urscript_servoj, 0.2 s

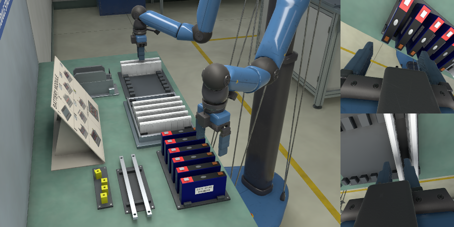R joints 54 3 104 0 -107 -34, 298 -517 98, 0 0 -100, -35 -94 0, 28. L joints 16 29 85 0 -115 -16, 574 360 198, 0 0 -100, 0 -100 0, 94. Torso joints 832. Base. Camera 1218 1067 895, -48 -70 -53, -82 57 0
servoj([0.9447, 0.0600, 1.8134, -0.0021, -1.8755, -0.5891]) # right
rq_move(180) # right
servoj([0.2832, 0.5114, 1.4872, -0.0001, -1.9987, -0.2833]) # left
rq_move(0) # left
set_torso([0.832])
set_base([0.000, 0.000, 0.0000])

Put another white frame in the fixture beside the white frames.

servoj([0.9433, 0.0567, 1.7947, -0.0029, -1.8535, -0.5879]) # right
set_base([0.000, 0.000, 0.0001])
